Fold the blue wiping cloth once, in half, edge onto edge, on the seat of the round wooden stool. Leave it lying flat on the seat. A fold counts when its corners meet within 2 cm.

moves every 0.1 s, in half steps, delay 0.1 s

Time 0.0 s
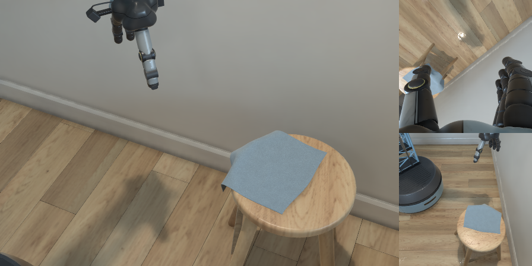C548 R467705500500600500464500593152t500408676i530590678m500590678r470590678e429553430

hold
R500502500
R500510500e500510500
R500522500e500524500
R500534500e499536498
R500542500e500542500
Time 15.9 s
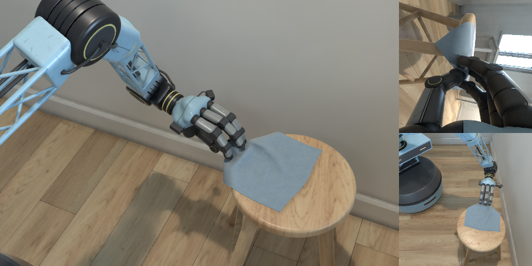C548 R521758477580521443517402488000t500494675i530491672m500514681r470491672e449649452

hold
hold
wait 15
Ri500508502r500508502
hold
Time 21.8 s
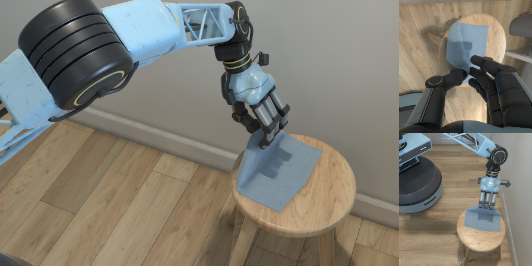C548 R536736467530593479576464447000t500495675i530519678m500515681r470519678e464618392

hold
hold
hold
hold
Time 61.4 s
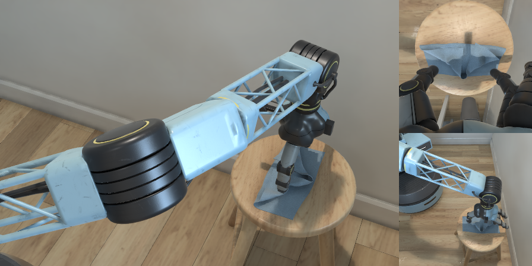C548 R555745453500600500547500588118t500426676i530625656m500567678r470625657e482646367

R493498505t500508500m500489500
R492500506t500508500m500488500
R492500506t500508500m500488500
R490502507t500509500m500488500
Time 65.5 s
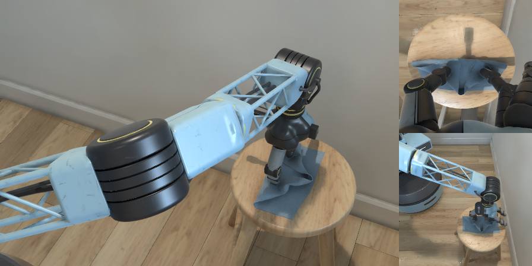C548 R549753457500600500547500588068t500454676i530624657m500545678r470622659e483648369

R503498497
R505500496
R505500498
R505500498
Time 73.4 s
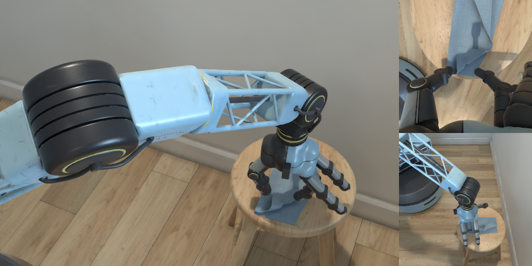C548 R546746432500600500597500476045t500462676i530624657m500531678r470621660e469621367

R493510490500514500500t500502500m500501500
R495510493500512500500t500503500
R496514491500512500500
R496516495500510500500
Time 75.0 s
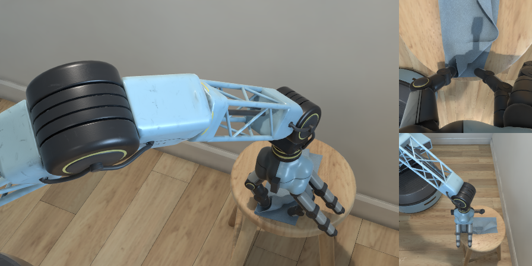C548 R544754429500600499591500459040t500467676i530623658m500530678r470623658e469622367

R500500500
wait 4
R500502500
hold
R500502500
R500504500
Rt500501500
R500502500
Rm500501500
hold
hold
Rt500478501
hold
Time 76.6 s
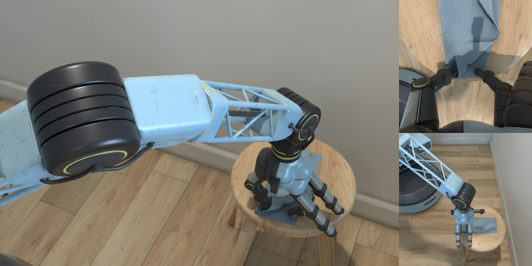C548 R544754429500600500591500459040t500467676i530623658m500530678r470623658e469622367

Rt500479500
Rt500487499
hold
Rt500496500
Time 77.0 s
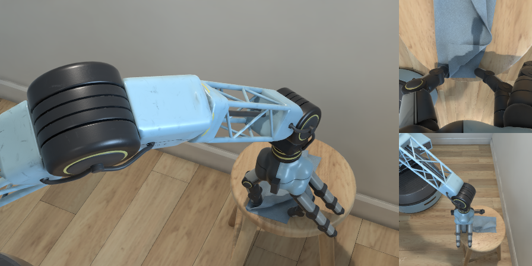C548 R544754429500600500591500459060t500447676i530623658m500530678r470623658e469622367

hold
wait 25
R501500502
R502500505499500498500
R503500507498500496500
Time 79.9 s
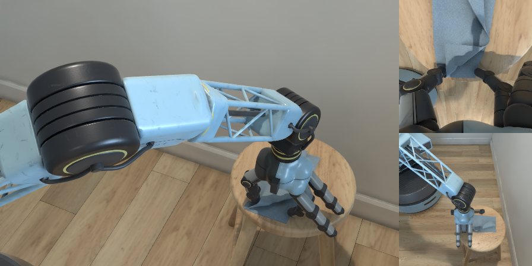C548 R544754429500600500591500459063t500444676i530623658m500530678r470623658e469622367

R503500507498500495500
R504500505
R504500505498500496500
R504502505498500496500
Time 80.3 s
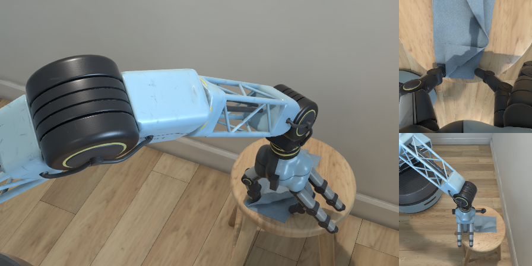C548 R545754431503600499591497459063t500444676i530623658m500531678r470623658e469622369

R499500498500500500500
hold
hold
hold
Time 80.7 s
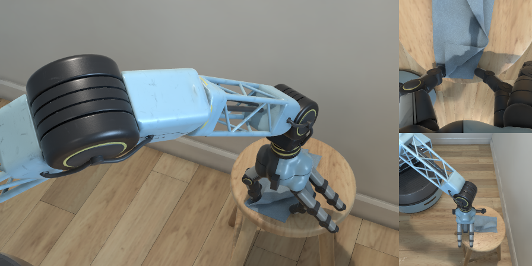C548 R545754430503600499591497459064t500443676i530623658m500531678r470623658e469622369

hold
Rt500516500
Rt500521500
Rt500521500
Rt500515499
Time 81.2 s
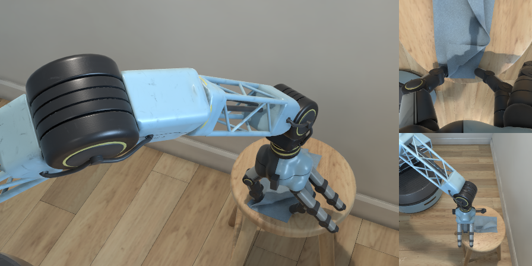C548 R545754431503600499591497459055t500452676i530623658m500531678r470623658e469621369

R500502500
hold
Rt500502500
hold
hold
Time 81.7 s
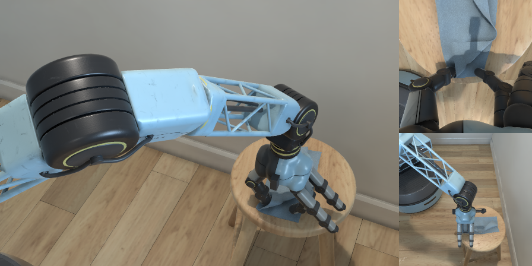C548 R545754431503600499591497459041t500466675i530623658m500531678r470623658e469622369

R500500500501500502500
R500502500502500504500
R502504499502500505500
R502502499502500505500
R500502500502500504500
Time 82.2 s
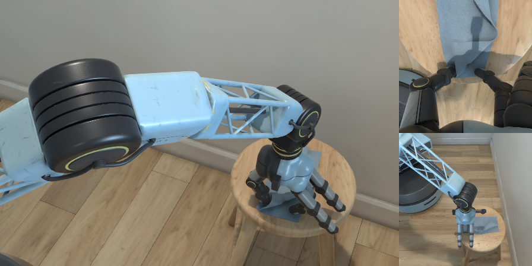C548 R545754431500600500591500459040t500467676i530623658m500531678r470623658e470623368

R499502503501500502500
hold
R500504500
hold
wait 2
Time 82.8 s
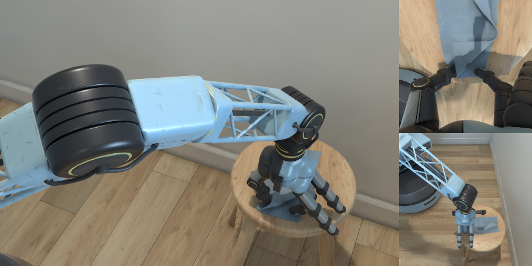C548 R545754430498600500591502459040t500467676i530623658m500530678r470623658e470624368

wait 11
Rt500480500
Rt500479500
Rt500480500
hold
hold
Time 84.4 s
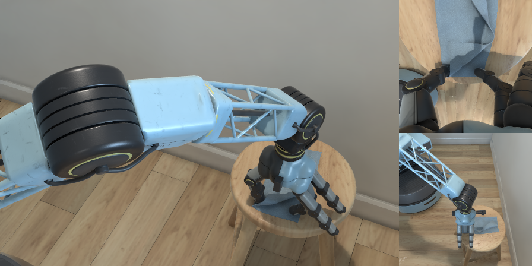C548 R545754430498600500591502459058t500449676i530623658m500530677r470623658e470624368

hold
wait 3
R498494501
R498486501
R499476503
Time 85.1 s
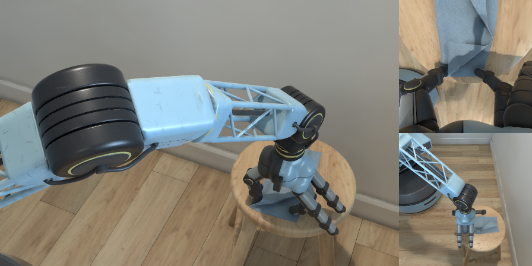C548 R545754430498600500591502459061t500446676i530623658m500530678r470623658e470624368

R501470502
R500500500
hold
hold
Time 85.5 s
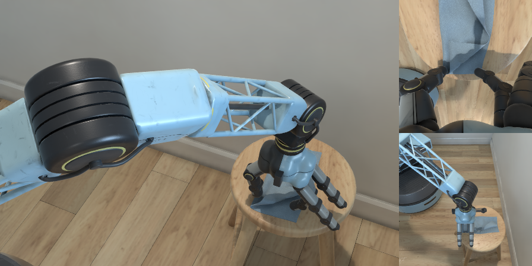C548 R545752430498600500591502459062t500446676i530623659m500531678r470623658e469622368

hold
R500500500
Rt500501500
R498500501500496500500t500504500m500496500
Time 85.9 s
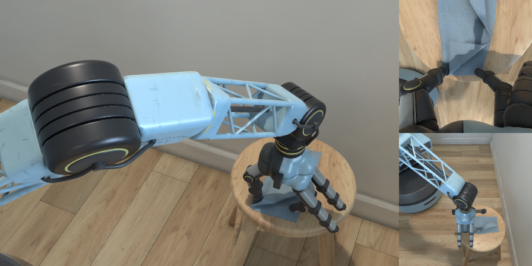C548 R545752430498600500591502459062t500446676i530623659m500531678r470623658e469622368

R499498503500492500500t500505500m500495500
R500496504500486500500t500505500
R501496506500478500500t500505500m500495500
R500496509500472500500t500505500m500495500
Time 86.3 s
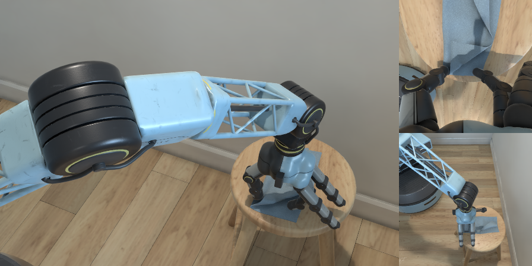C548 R545752431498600500594502465054t500449676i530623659m500527678r470623658e469623368

R498494510500468500500t500505500
R498492510500466500500t500505500m500495500e505510491
R499494512500464500500t500505500m500495500e507512490
R499496512498464501500t500505500e508510492
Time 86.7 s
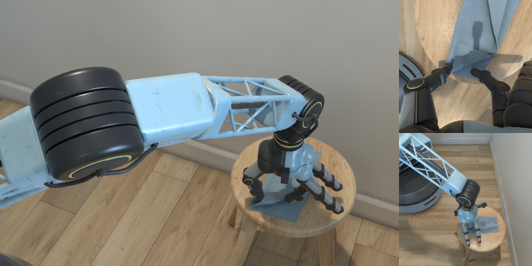C548 R544750433498600500599502487044t500454676i530623659m500522678r470623658e470624367

R497494512498464501500t500505500m500495500e507508497
R497494512500464500500t500505500m500495500e502502504
R498494510500464500500t500505500m500495500e496494515
R499494512500464500500t500505500m500495500e496494515
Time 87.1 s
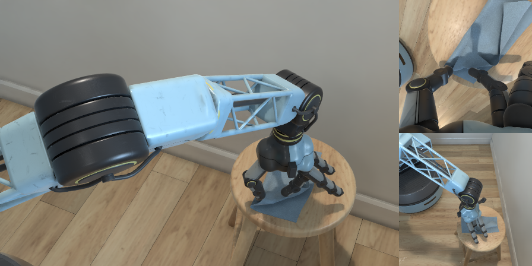C548 R544749436498600499598502517032t500460676i530623659m500515678r470623658e471625366

R499496512500464500500t500505500m500495500
R497496512501464502500t500505500m500495500
R497496512500464500500t500505500m500495500
R498496510500464500500t500505500m500496500
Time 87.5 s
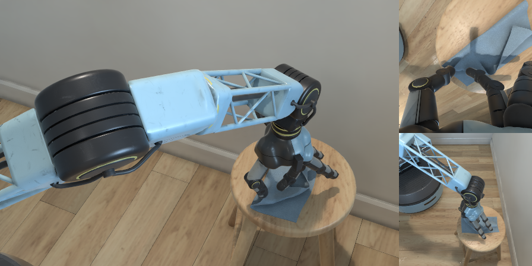C548 R543748438498600499590502543021t500465676i530623659m500510678r470623658e471625368

R499496512498464501500t500505500
R500498511498464501500t500505500
R499500512500464500500t500505500e508514494
R498498510500464500500t500505500e509514490
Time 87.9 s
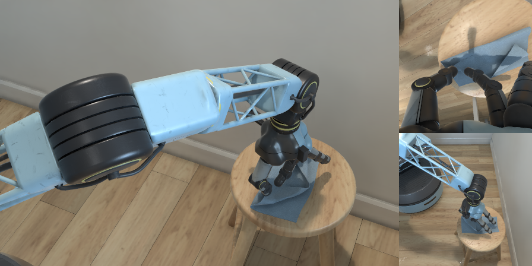C548 R543747441499600497575503566013t500471676i530623659m500507678r470623658e472627368

R498498510500464500500t500505500
R497498512500464500500t500505500
R497500512500464500500t500505500
R497500512500464500500t500505500
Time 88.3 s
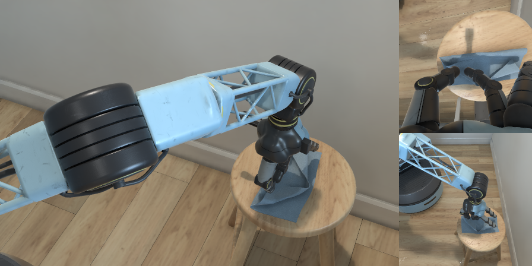C548 R543747443499600497555503584007t500476676i530623659m500507678r470623658e474629366

R497500512500464500500t500505500
R499502512498464501500t500505500e498498516
R499502512500464500500t500505500e497496519
R499502512500464500500t500505500
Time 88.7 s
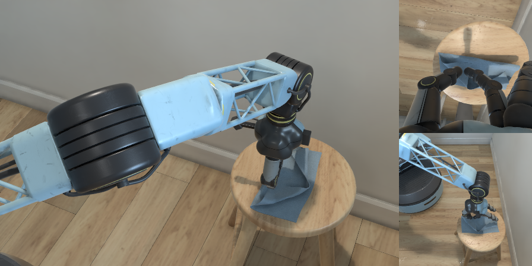C548 R542747446500600496530503595002t500481676i530623659m500507678r470623658e474630367

R498504510500464500500t500505500
R497502512500464500500t500505500
R498502510500464500500t500505500
R498504510500464500500t500505500
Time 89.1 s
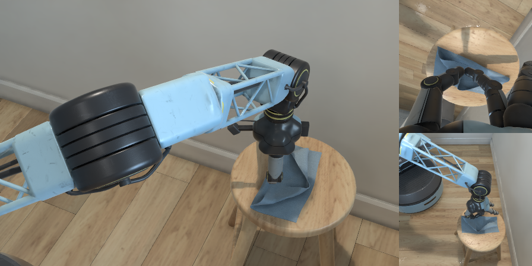C548 R542748448501600497507503600000t500486676i530623659m500507678r470623658e475631368

R499502512500466500500t500504498i500501499m500493497r500501499
R498502510498470501500t500512494i500498502m500480490r500498502
R499502507498474501500t500520489i500495504m500468481r500495505e509514496
R499502507500478500500t500524487i500492507m500463477r500491507e508512494
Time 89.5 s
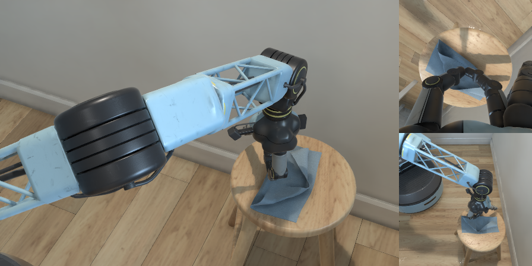C548 R541749450501600496479504598000t500488676i530622660m500506678r470622660e476633368

R500502504500484500500i500491507m500464477r500491507
R499502503500492500500i500493505r500492506
Ri500495504r500492505
R500498500i500495503r500492505
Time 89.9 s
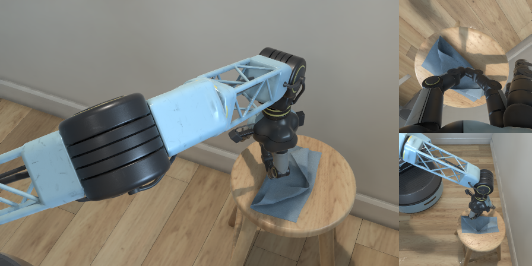C548 R541749451501600496470504595000t500489675i530612667m500506677r470613667e477635368

Rr500493504
Ri500498501r500493504
Rr500493504
R500500500500502500500t500522488m500466478r500496502
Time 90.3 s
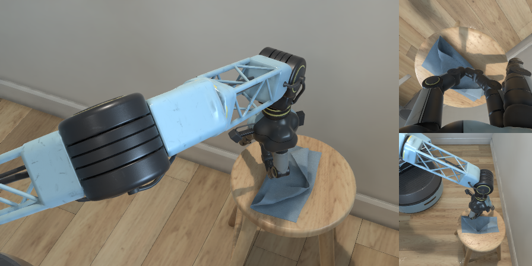C548 R541749451501600496470504595000t500489675i530603674m500506677r470603673e477635368

R502502499500508500500t500514493i500513491m500477487r500506496
R502504499502516499500t500502498i500518487m500497496r500516490
R503506501503520501500t500495501i500517487m500508501r500516490
R501508502501520502500r500516489
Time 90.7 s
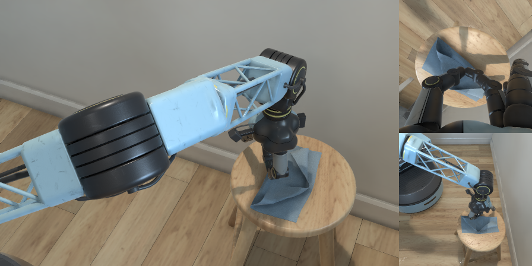C548 R542750451501600497478503597000t500488675i530612667m500507677r470610668e477635368

R501510502500516500500m500506501r500511491
R500510500500510500500i500505496r500508493
R500510500500506500500
R500510500t500499500
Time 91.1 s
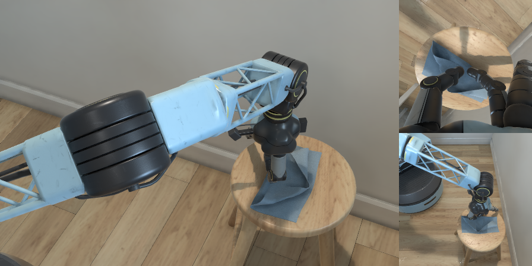C548 R542752451500600497488503599006t500485676i530616664m500514678r470623658e477635369

R500508500i500505496
R502506499i500505496
R500504500i500505496
R500502500i500504496
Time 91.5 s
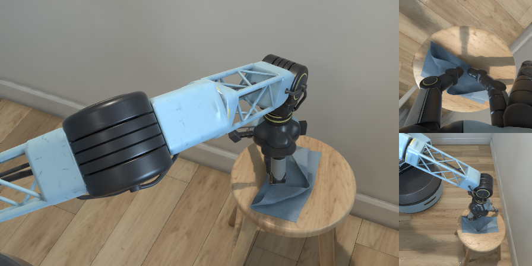C548 R542753451500600497489503599007t500484676i530622660m500514678r470625657e477636370

hold
Ri500502498
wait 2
R500500500
R500504500
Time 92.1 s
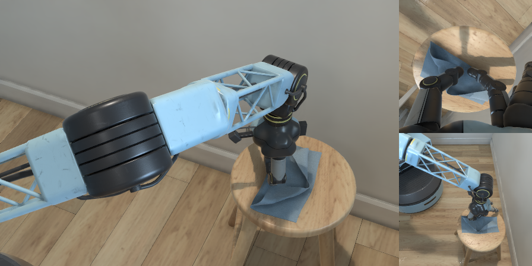C548 R542754451500600497489503599007t500484676i530625656m500514678r470625657e477636370

R501508497
R501508497
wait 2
Rt500498501
hold
R500504500
hold
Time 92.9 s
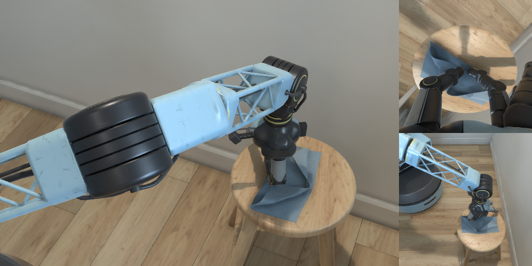C548 R542754451500600497489503599006t500485676i530625656m500514678r470625657e478636370

hold
Rt500498501
hold
Rt500497501m500501501
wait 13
Rm500502500
hold
hold
Rt500497502m500502501
hold
Rm500501501
hold
hold
Rt500496501
R502504495500498500500t500492501m500505500
R502504490498496501500t500487500m500510500
R502504486498494501500t500483500m500514500
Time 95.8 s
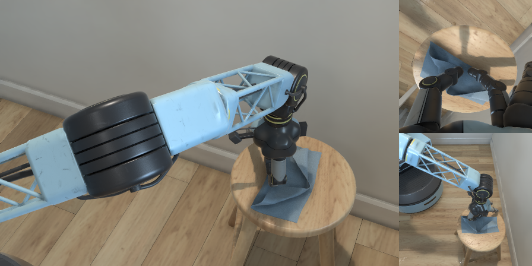C548 R542754451501600497488503599011t500482676i530625656m500516678r470625657e478636370

R501504487500494500500t500480500m500518500
R503504488502496499500t500479499m500520500
R501504488503496501500t500479498m500522499
R503504488503496501500t500480498m500523499
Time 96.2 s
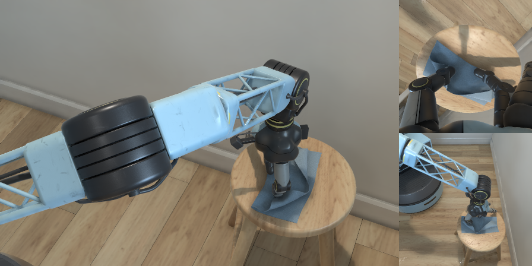C548 R543754448501600497484503599047t500462676i530625656m500532677r470625657e477636368

R502504486500496500500t500488499m500522499
R503504488500494500500t500499501m500517500e497496497
R501504488t500507501i500498501m500496501r500499501
R502504490500496500500t500518499i500493506m500473498r500494505e496494500
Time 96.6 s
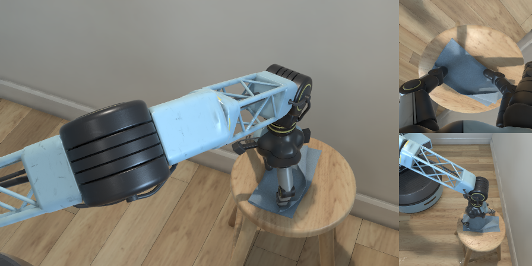C548 R544754445501600498480502598081t500449675i530625657m500553676r470625657e477636366

R502504490500496500500t500526496i500493506m500456492r500493506
Rt500526494i500492506m500457489r500493506
Rt500521496i500492506m500473493r500492506
Rt500512499i500492506m500492501r500492506
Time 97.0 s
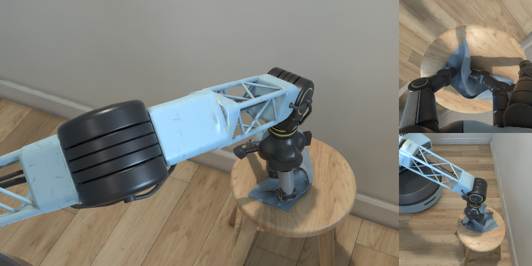C548 R544755444501600498478502598023t500470673i530618662m500516670r470619662e477635365

Rt500503502i500492505m500505506r500492506
Rt500499503i500492505m500508507r500492505
Rt500498503i500492505m500507505r500492505
Ri500492505m500505503
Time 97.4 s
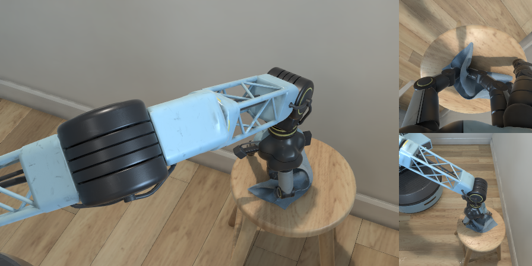C548 R544755444501600498479502598008t500480672i530608669m500511673r470610669e477635365

Rt500498502i500495503m500504502r500497502
Ri500501499r500500499
Ri500507496m500503502r500505497
Rt500497502i500510494r500508495
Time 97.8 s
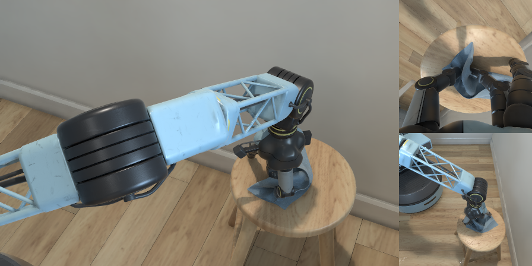C548 R544754444501600498479502598013t500480674i530602673m500516676r470604672e477635365

Ri500510494r500510494
Ri500509494r500508494
Ri500507495r500507495
Rt500498501i500506496r500505496
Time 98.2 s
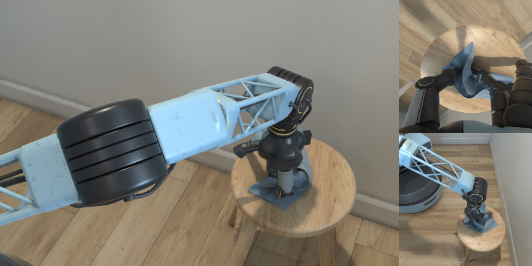C548 R544754444501600498479502598014t500479674i530614665m500517677r470614665e477635365

Ri500505496r500505496
hold
Ri500503497r500503498
Rt500492501i500505495m500506501r500503498
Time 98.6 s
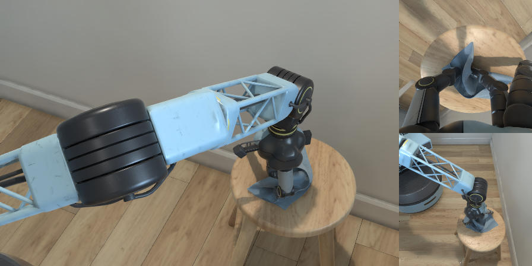C548 R544754444501600498479502598014t500479674i530617663m500517677r470620661e477635365

Rt500480502i500505495m500510501r500504497
Rt500478503i500505495m500510501
Rt500478502m500511501r500503497
Rt500479501m500511501r500501499
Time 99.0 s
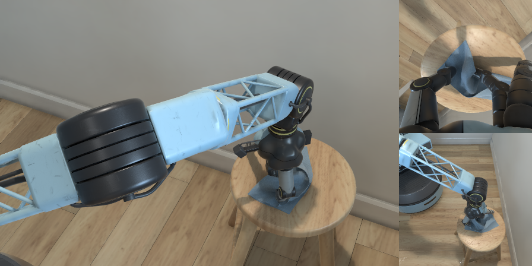C548 R544754444501600498479502598032t500468676i530617663m500523677r470623658e476635365

Rt500481500m500511501
Rm500512501
Rm500512501
Rm500513501
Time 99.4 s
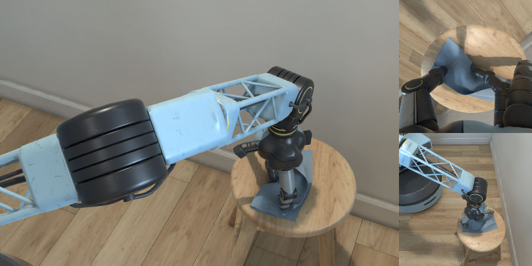C548 R544754444501600498479502598060t500448677i530617663m500531677r470624657e476635365

Rm500513501
hold
hold
hold
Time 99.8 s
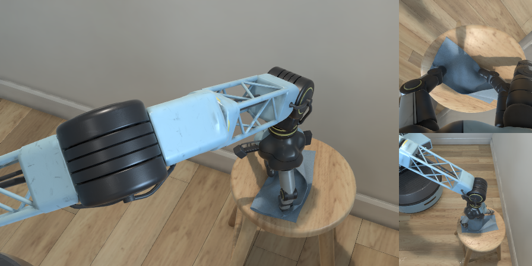C548 R544754444501600499479501598073t500444676i530617663m500541677r470624657e477635365

hold
Rt500493500
Rt500492501
Rt500499503
Rt500501503
Rt500500503
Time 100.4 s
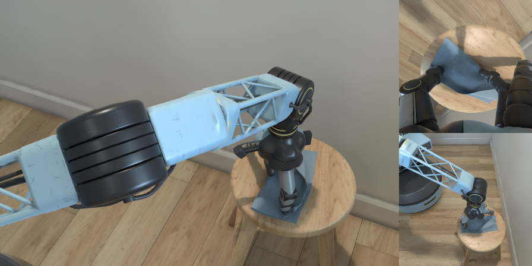C548 R544754444501600499479501598079t500440678i530617663m500542677r470624657e477635365

Rt500496502
Rt500494501
Rt500493500
Rt500492500
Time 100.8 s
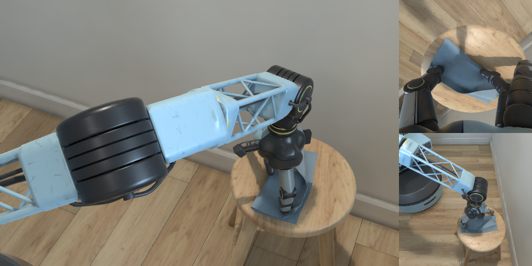C548 R544754444501600498479503598083t500437680i530617663m500543678r470624657e476635366

Rt500493500
Rt500493500
Rt500493500
Rt500493500
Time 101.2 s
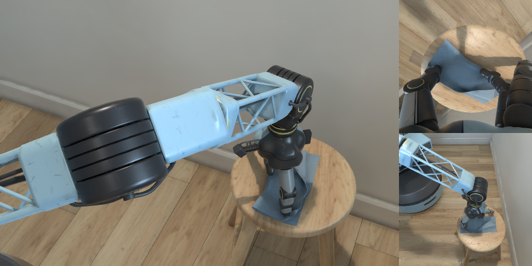C548 R544754444501600498478502598088t500432680i530617663m500544678r470624657e476635366

Rt500493499
Rt500492499
Rt500492499
hold
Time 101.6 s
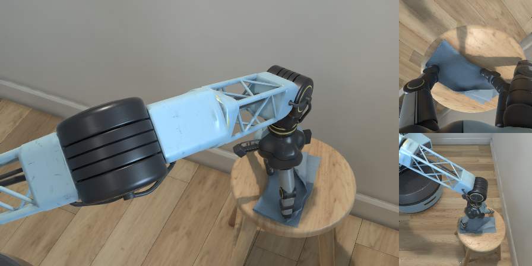C548 R544754444501600498479503598094t500426680i530617663m500544678r470624657e476635366

Rt500493499
R500506500498500501500t500493498
Rt500493498
Rt500493498
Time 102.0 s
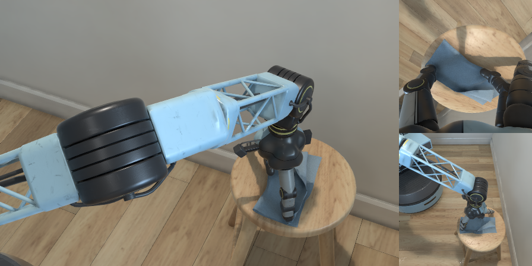C548 R544754444501600498478503598101t500419679i530617663m500544678r470624657e477635366

hold
R500504500497500499500t500495499
Rt500495499
Rt500495499
